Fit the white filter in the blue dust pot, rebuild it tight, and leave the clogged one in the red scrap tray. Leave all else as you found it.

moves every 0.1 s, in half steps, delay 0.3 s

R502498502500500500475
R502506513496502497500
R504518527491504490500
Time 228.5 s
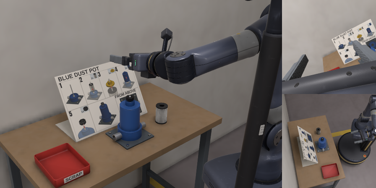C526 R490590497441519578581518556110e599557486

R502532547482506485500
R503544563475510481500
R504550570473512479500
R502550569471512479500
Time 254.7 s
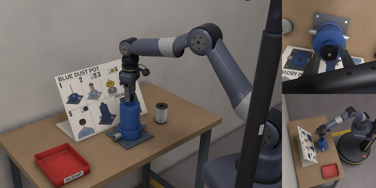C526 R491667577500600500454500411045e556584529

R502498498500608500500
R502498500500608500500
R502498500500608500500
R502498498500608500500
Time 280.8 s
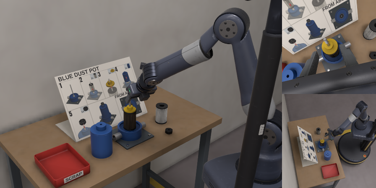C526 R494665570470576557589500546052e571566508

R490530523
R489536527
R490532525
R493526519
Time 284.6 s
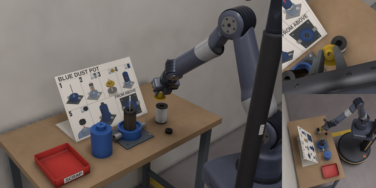C526 R526672599483576562597500526024e578567519

R584550545502514500500
R580552542500514500500
R571558538500512500500
R548572526500508498500
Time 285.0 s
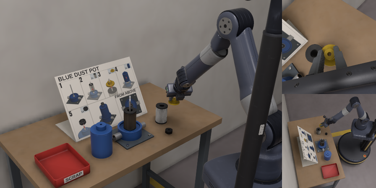C526 R544683609490576564599500515024e579570529

R526580513
R510572504502502500500
R502556500
R500538498
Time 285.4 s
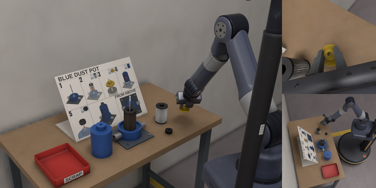C526 R557698616495577564600500508024e580578541

R500524498
hold
R500502498
R502500498
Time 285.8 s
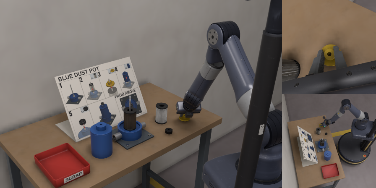C526 R558709616495576565600500507024e576586549

hold
R502500498500500500523
hold
hold
hold
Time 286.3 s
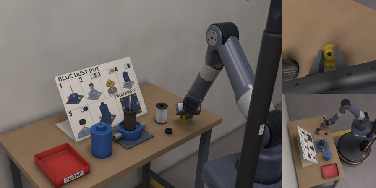C526 R558710616495576565600500507024e575587550

hold
hold
R502496498
R502482488
R502466476
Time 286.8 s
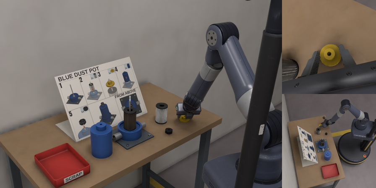C526 R558710616495576565600500507047e575588550

R495446459
R487432445500496500500
R466428437500492500500
R446436436500490500537
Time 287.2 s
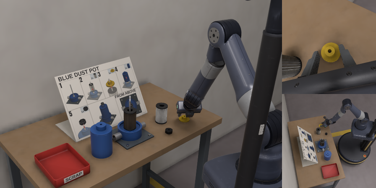C526 R558705613495576565600500507047e576584547

R427450441500486500500
R418460445500484500500
R411464448500484500500
R409464448500482500500
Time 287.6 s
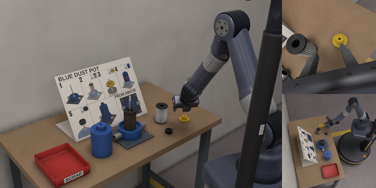C526 R548691599491576565599500513057e577573532

R409464448500482502500
R409466448500482502500
R409468448500482500500
R409470448502482500500
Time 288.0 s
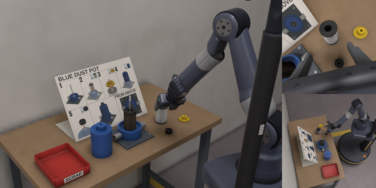C526 R528683588483575563597500526084e574569521

R411474448502484502500
R417480451500484502500
R435486463500486500500
R458492475500492500500
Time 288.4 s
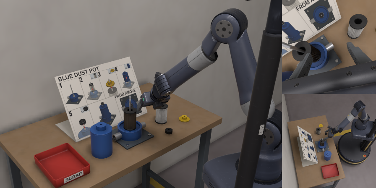C526 R508676576475575561592500538084e570568513

R480498486500496502500
hold
hold
hold
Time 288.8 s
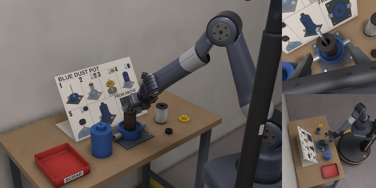C526 R495674569470575559589500546084e566569510

R498508510
R493522519
R487534526
R485540530
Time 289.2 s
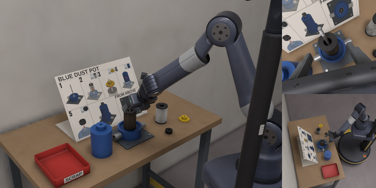C526 R495674569469575559589500546084e566569509

R487538530
R490530525
R493524519
R494516513
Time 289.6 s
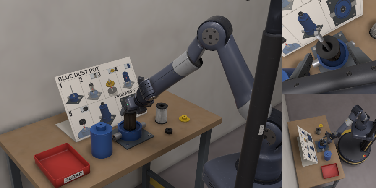C526 R492682575469575559589500546084e560574514

R499508506
R502500502
hold
R502498500500500500468
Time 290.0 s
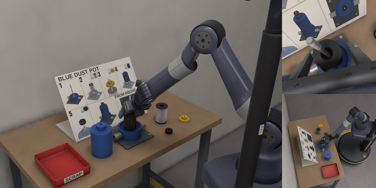C526 R490687579469575559589500546084e556579518

hold
hold
hold
hold
hold
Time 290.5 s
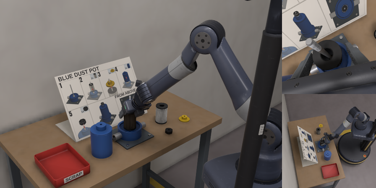C526 R490687579469575559589500546074e555579518

hold
R504498499500500500494
hold
hold
hold
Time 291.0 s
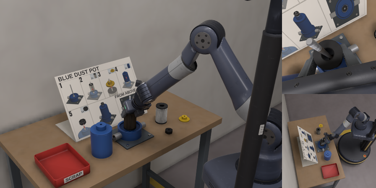C526 R490687579469575559589500546056e555579518

hold
R502480498
R502458498
R502434498
R502418500
R502404500
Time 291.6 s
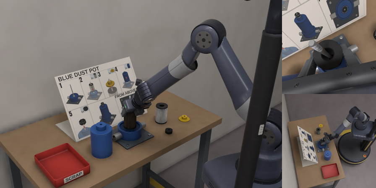C526 R490685579469575559589500546056e556578518

R502394500
R500388500
R500388500
R498388498
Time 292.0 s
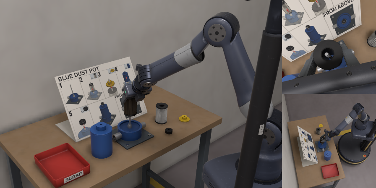C526 R490666579469575559589500546056e565571513

R495394493500498500500
R483414481500496500500
R469444468500494500500
R449482453500490500500
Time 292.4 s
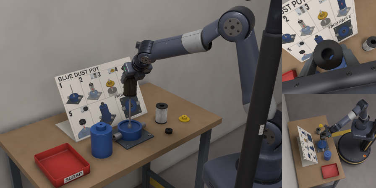C526 R489642579469575559589500546056e574565508

R437514443500486500500
R432538436502484500500
R432548434502484502500
R432554434500484502500
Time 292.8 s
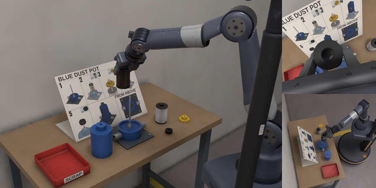C526 R480634571466575556586500552056e575564505

R434554434498484502500
R432556434500484500500
R432554434500484500500
R432554434500484502500
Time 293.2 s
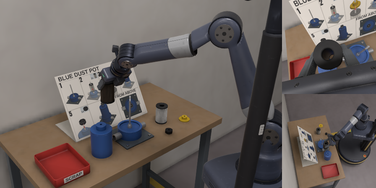C526 R465645556459575552579500561056e565568503

R434554434500484502500
R434554434500484500500
R432554434500484500500
R432554434500484502500
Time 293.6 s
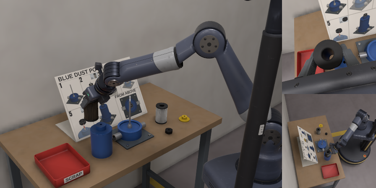C526 R449657542453575547571500570056e553575500

R436554436500484502500
R445554444500486502500
R455554454500490500500
R474546473500494500500
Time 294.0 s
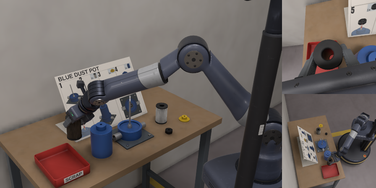C526 R434669528448575542562500578056e541586496

R491536490
R500518498
hold
R504498501
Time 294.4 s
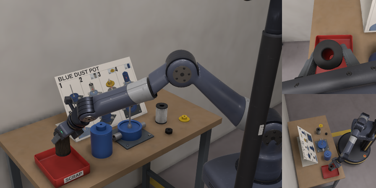C526 R426681520446575538557500582056e532596493

hold
R502500500
R502512500
R502526500
R502540500
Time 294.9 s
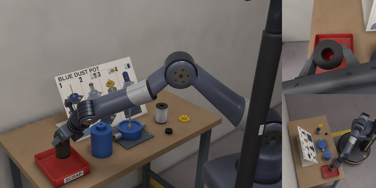C526 R425682519446575538557500582056e532598493

R502548498
R504544499
R502534500
R502524500
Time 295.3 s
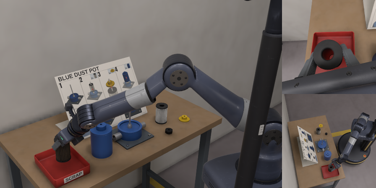C526 R425688519446575538557500582056e530601493

R502518500
R502508498
hold
hold
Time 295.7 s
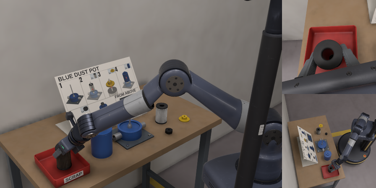C526 R425696519446575538557500582056e527605493

hold
R502500500498500500524
hold
hold
hold
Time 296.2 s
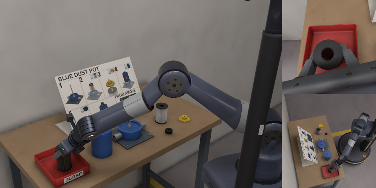C526 R425697519446575538557500582056e527606493

hold
hold
R506488499
R511472496
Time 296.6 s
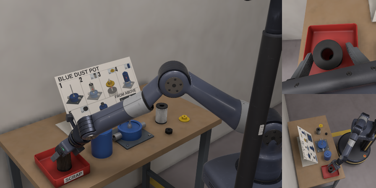C526 R425698519446575538557500582080e527606493

R518450489
R523426484
R535412488
R547408500500504500500
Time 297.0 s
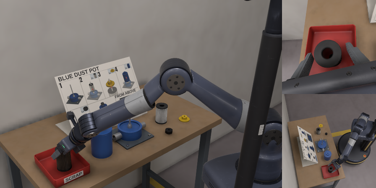C526 R427694519446575538557500582080e528603493

R558418518500510500500
R570436540500514500500
R577454560500518500504
R579468570500520500500
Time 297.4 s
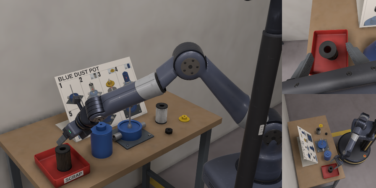C526 R435675517446575539559500581080e538590492

R579476574500520498500
R579478572500520498500
R579478572500520498500
R579478572500520500500
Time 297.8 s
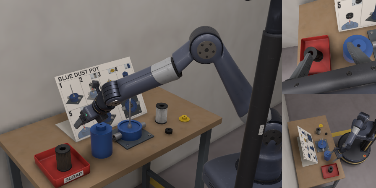C526 R451666530452575545569501573084e549578495

R579476572500520500500
R581476573500520498500
R581478573500520498500
R579478572500520500500
